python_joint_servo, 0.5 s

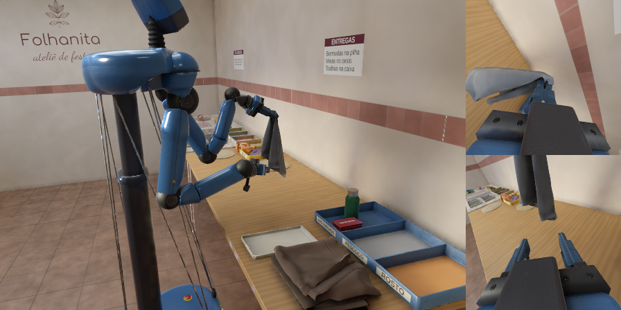R joints -5 -19 126 53 -55 -53, 452 -35 224, 63 71 -31, 75 -66 0, 60. L joints -18 23 139 -11 -100 58, 569 98 455, 88 -10 -47, 32 -62 72, 2. Torso joints 727. Base. Camera -116 -1397 720, 29 92 -28, 95 -31 -4
right.servo_j([-0.093, -0.327, 2.195, 0.919, -0.964, -0.923])
right.gripper.move(0.060)
left.servo_j([-0.316, 0.396, 2.426, -0.183, -1.750, 1.018])
left.gripper.move(0.002)
torso.move(0.727)
base.move(0.000, 0.000, 0.000)

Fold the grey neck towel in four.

left.gripper.move(0.000)
